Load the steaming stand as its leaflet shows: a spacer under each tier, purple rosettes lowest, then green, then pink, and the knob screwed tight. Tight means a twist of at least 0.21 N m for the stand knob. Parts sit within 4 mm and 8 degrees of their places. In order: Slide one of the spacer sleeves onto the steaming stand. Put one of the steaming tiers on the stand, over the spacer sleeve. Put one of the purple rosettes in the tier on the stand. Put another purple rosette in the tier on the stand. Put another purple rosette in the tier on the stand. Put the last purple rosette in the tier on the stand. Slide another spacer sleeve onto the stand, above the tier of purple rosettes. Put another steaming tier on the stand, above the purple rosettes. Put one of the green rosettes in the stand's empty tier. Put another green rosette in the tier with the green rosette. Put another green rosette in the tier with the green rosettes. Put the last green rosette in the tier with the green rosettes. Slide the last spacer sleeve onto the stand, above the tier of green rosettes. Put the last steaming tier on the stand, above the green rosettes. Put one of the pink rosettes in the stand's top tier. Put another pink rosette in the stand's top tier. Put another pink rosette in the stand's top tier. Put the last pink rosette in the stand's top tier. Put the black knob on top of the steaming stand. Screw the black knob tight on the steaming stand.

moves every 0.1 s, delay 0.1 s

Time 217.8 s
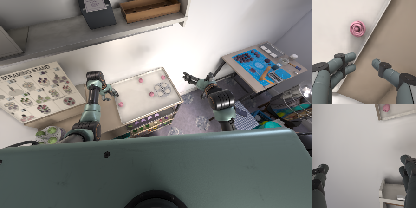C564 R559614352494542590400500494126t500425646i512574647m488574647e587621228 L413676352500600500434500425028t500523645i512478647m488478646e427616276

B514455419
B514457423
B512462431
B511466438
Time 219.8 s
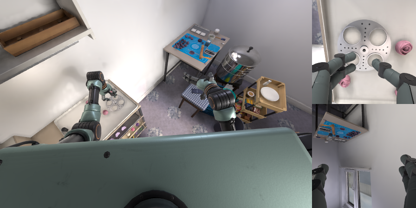C564 R559613352494542590400500494126t500425646i512574647m488574647e585621230 L413677353500600500434500425028t500523645i512478647m488478646e423616274

L500527499
L500532499
L500529499
L500523499
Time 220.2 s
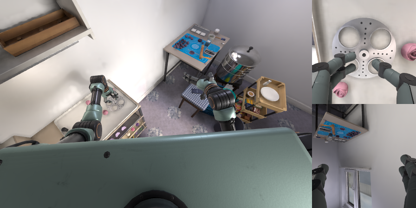C564 R559614352494542590400500494126t500425646i512574647m488574647e585621230 L413688353500600500434500425028t500523645i512478647m488478646e424616276

L500515499
L500509499
L500504499
Lm500500501
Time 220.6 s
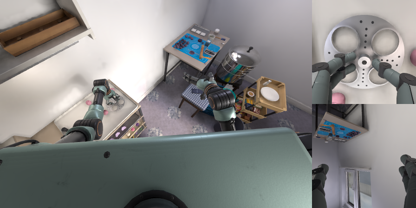C564 R559614352494542590400500494126t500425646i512574647m488574647e585621230 L413694353500600500434500425027t500523645i512479646m488478646e425615277

Li500498501m500499501
hold
Lt500497501i500502501m500502501
Lt500496501i500503501m500503501
Lt500499501i500503501m500504501
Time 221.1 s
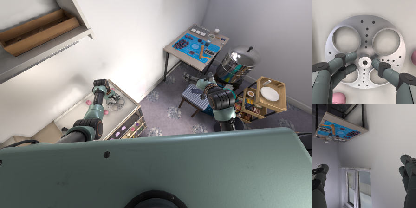C564 R559614352494542590400500494126t500425646i512574647m488574647e584621230 L413694353500600501434501425025t500522646i512480646m488479646e425615277

Lt500501499i500504500m500505500
Lt500501499i500505500m500505500
Lt500493498i500503499m500503499
Lt500483495i500509497m500510497
Lt500475490i500515494m500515494
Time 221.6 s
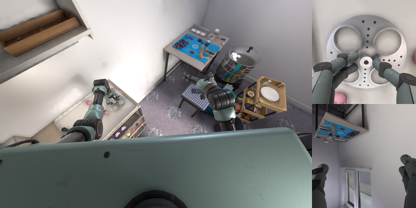C564 R559614352494542590400500494126t500425646i512574647m488574647e584621230 L413694353500600501434501425022t500522646i512483646m488483646e424615277

L499499499t500478490i500515494m500515494
L500488499t500480491i500516494m500516494
L500476499i500517493
L500463497500499500500
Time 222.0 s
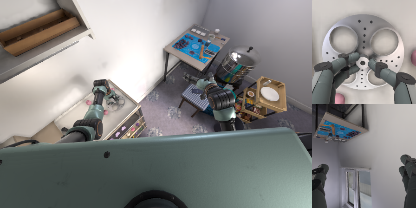C564 R559614352494542590400500494126t500425646i512574647m488574647e585621230 L413692353500600500434500425014t500516644i512485646m488485646e425616275

L501455493500497500500
L501449489500494500500
L501446486500491500500
L501445484500489500500
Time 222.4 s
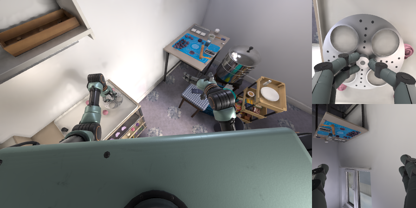C564 R559614352494542590400500494126t500425646i512574647m488574647e585621230 L413674350500600500439500421013t500516644i512485646m488486646e422618270

L501448484499490500500
L501456487499491500500
L500468490499494500500
L500483494500497499500
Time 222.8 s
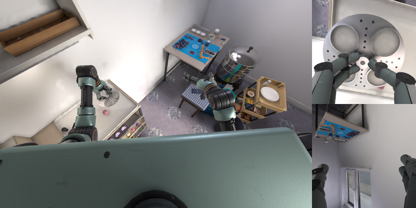C564 R559614352494542590400500494126t500425646i512574647m488574647e585621230 L413656345499600500449500414013t500516644i512485646m488486646e419618268

hold
hold
hold
hold
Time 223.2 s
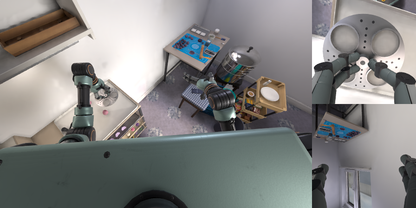C564 R559614352494542590400500494126t500425646i512574647m488574647e585621230 L413652344500600500451500413013t500516644i512485646m488486646e418618268

L501498499
hold
L501498500
hold
hold
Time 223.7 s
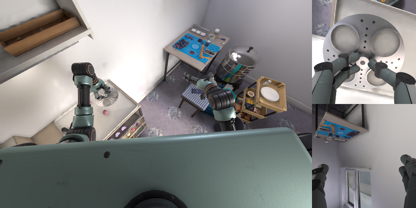C564 R559614352494542590400500494126t500425646i512574647m488574647e585621230 L413652344500600500451500413013t500516644i512485646m488486646e418618268

hold
B500501502
B499504509
B497509520
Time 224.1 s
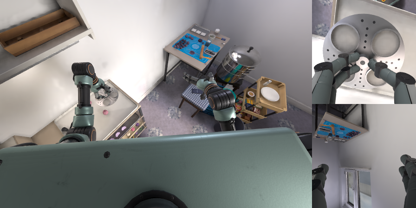C564 R559614352494542590400500494126t500425646i512574647m488574647e584621230 L413652344500600500451500413013t500515644i512485646m488486646e418618268

B494515531
B492519540
B491523550
B490527558
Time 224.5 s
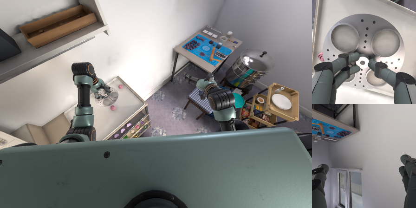C564 R559614352494542590400500494126t500425646i512574647m488574647e584621229 L413652344500600500451500413013t500515644i512485646m488486646e418618268

B488531566
B486534574
B485535579
B484537582
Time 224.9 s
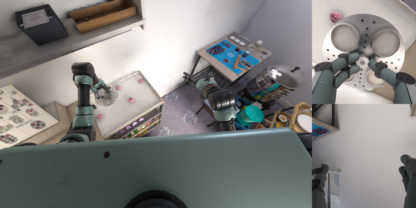C564 R559614352494542590400500494126t500425646i512574647m488574647e585621229 L413652344500600500451500413013t500515644i512485646m488486646e418618267

B484538584
B484539585
B484538584
B484537581
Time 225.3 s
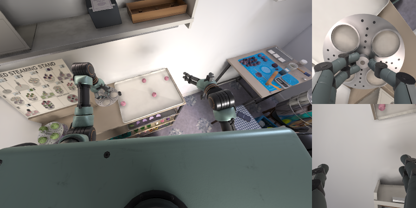C564 R559614352494542590400500494126t500425646i512574647m488574647e587621227 L413652344500600500451500413013t500515644i512485646m488486646e422618271

B485535577
B486534575
B487530567
Lt500482492i500518492m500515493 B489527561
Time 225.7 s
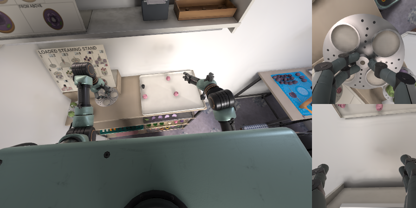C564 R559613352495542590400500494126t500425646i512574647m488574647e587621228 L414652344501600500451500413013t500515644i512485646m488486646e421618270

B490524552
B493519541
B494515533
B497510522
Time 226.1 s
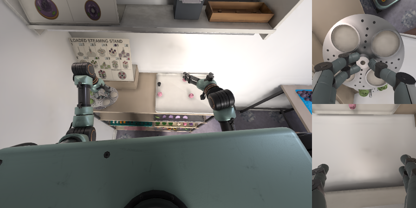C564 R559613352495542590400500494126t500425646i512574647m488574647e586621229 L414652344501600500451501413013t500516644i512485645m488487645e420618270

B498505511
hold
hold
hold
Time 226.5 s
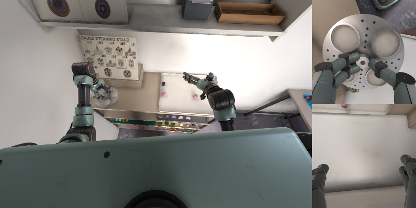C564 R559614352494542590400500494126t500425646i512574647m488574647e585621230 L413652344500600500451500413013t500516644i512485645m488487645e418618268

hold
hold
L493496503500496500500
L486492508500491500500
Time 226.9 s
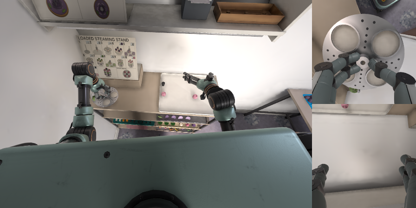C564 R559614352494542590400500494126t500425646i512574647m488574647e585621230 L413652344500600500453500412013t500516644i512485645m488487645e418617269

L479488514500486500500
L475487516500483500500
L472485518501482500500
L471486518501481500500
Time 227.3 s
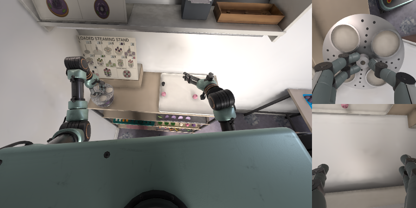C564 R559614352494542590400500494126t500425646i512574647m488574647e585621230 L403647351500600500474500404013t500516644i512485645m488487645e411612275

L471493518500481500500
L474502516500483500500
L482512511500488500500
L492518504501494501500
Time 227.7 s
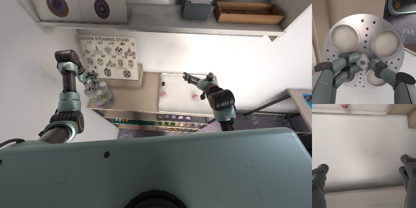C564 R559614352494542590400500494126t500425646i512574647m488574647e585621230 L393648358501600500497500400013t500516644i512485645m488487645e408605282

L498514500
hold
hold
hold
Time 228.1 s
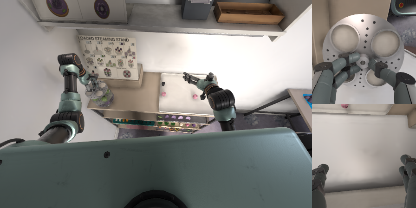C564 R559614352494542590400500494126t500425646i512574647m488574647e585621230 L392652359500600500498500400013t500516644i512485645m488487645e408606281

L500500498500498500500
L500501498501495499500
L501503497501494499500
L501503497501495500500
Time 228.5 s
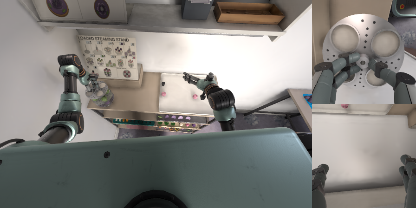C564 R559614352494542590400500494126t500425646i512574647m488574647e585621229 L392653358501600501503501400013t500516644i512485645m488487645e408606281

L501502497501497500500
hold
hold
hold
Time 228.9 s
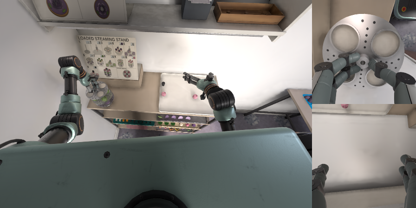C564 R559614352494542590400500494126t500425646i512574647m488574647e585621230 L392654358501600502506502400013t500516644i512485645m488487645e408607279

L500500499
L500502499
L500504499
L501504499
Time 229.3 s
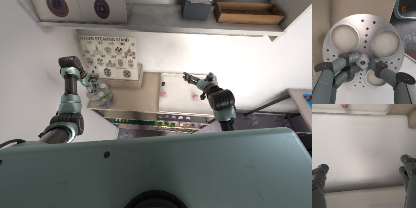C564 R559614352494542590400500494126t500425646i512574647m488574647e585621230 L392655358501600502506502400013t500516644i512485645m488487645e408607279

hold
hold
hold
L501506498
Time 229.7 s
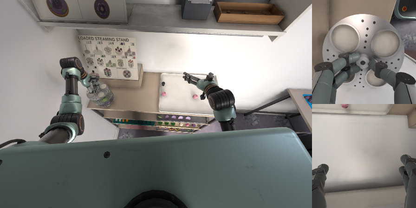C564 R559614352494542590400500494126t500425646i512574647m488574647e585621230 L392656358501600502506502400013t500516644i512485645m488487645e408607279

L501513498
L501514498
L501509499
L501504499
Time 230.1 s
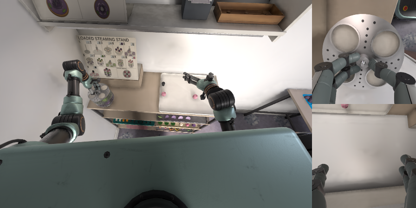C564 R559614352494542590400500494126t500425646i512574647m488574647e585621230 L392661358501600502506502400013t500516644i512485645m488487645e409608279

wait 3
Lt500491496i500509496m500507497
Lt500499500i500501500m500501500
L501495498t500501500i500499500m500499500
L501490498t500501500i500499500m500499500
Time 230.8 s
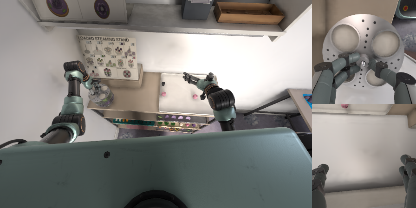C564 R559614352494542590400500494126t500425646i512574647m488574647e585621230 L392662358501600502506502400015t500517645i512484646m488486646e409608279

L501484498
L501479499
L500482499t500501500i500498500m500497500
Lt500502501i500498501m500497501
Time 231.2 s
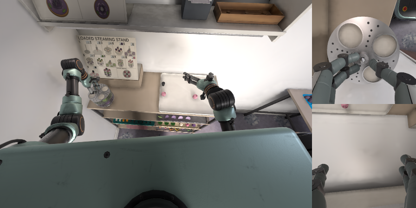C564 R559614352494542590400500494126t500425646i512574647m488574647e585621230 L392656358501600502506502400016t500518644i512484646m488485646e408607280

Li500498501m500497501
Lm500498501
Lt500501500i500499500
Lm500499500
L501497499t500504500i500496500m500495500
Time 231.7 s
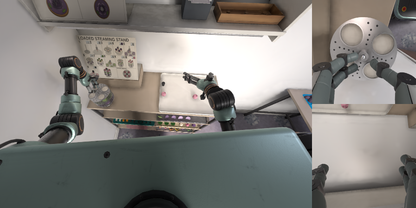C564 R559614352494542590400500494126t500425646i512574647m488574647e585621230 L392655358501600502506502400021t500520645i512481646m488482647e408607279

L501486499t500512500i500488500m500487500
L503477497500499500500t500517500i500483500m500482500
L513479487499496500500t500514500m500486500
L524490477498492500500
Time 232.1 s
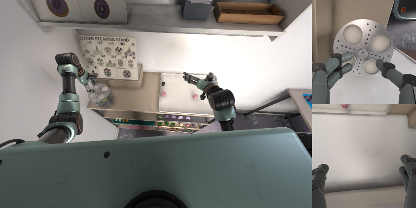C564 R559614352494542590400500494126t500425646i512574647m488574647e585621230 L394648356501600502509502400051t500535645i512467647m488466647e407607279

L527500475498491500500
L521506480499492501500
L512505488i500499500
hold
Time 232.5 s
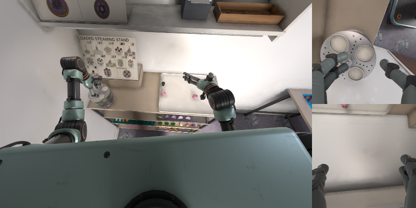C564 R559614352494542590400500494126t500425646i512574647m488574647e585621230 L402649349499600500519501402057t500538645i512464646m488463647e410613272

hold
hold
hold
hold
